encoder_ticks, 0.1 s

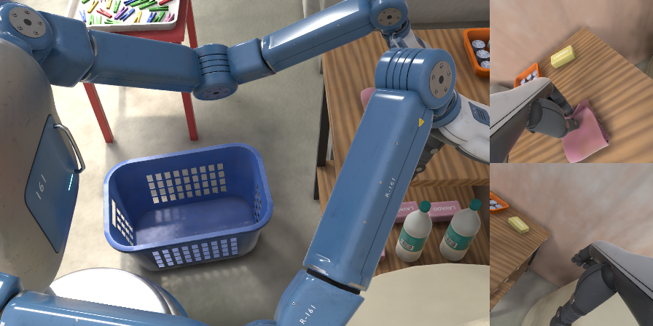R joints 78 12 -56 83 39 -98 51, 863 23 1067, 0 0 -100, 100 0 0, 136, tips 21 -15 175, 30 148 177, 6 149 178, -18 150 173, -40 147 146. L joints 47 25 -10 75 25 -96 7, 867 426 842, -23 -2 -97, -97 -8 23, 0, tips 22 -56 177, 24 -78 180, 9 -64 89, -14 -61 79, -31 -59 72. Torso joints 294. Camera 538 -541 1830, -4 61 -79, 100 1 -5
2933,2184,1415,2989,2494,930,2634,136,21,-15,175,30,148,177,6,149,178,-18,150,173,-40,147,146,2583,2333,1931,2905,2334,958,2128,0,22,-56,177,24,-78,180,9,-64,89,-14,-61,79,-31,-59,72,294

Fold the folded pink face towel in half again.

2933,2183,1415,2988,2494,930,2633,136,21,-15,175,30,148,177,6,149,178,-18,150,173,-40,147,146,2599,2327,1928,2882,2330,950,2135,0,24,-86,165,28,-47,167,9,-64,89,-15,-61,79,-30,-59,73,294
